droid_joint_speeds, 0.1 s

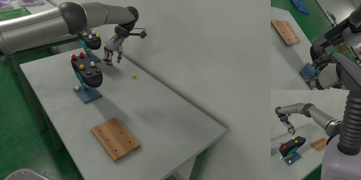R joints 106 39 40 43 140 110 16, 485 -357 174, 1 1 -100, -92 40 0, 28, tips 13 19 104, 20 59 105, 5 59 105, -9 34 55. Torso joints 778. Base. Camera -194 -743 619, 73 31 -61, 40 -92 2

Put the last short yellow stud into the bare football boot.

[-0.06, -0.28, -0.14, 0.15, -0.84, -0.46, -1.70, 0.66, 0.000, 0.000, 0.000, 0.000, 0.000, 0.000, 0.000, 0.000, 0.000, 0.000, 0.000, 0.000, 0.000, 0.000, 0.000, 0.00]
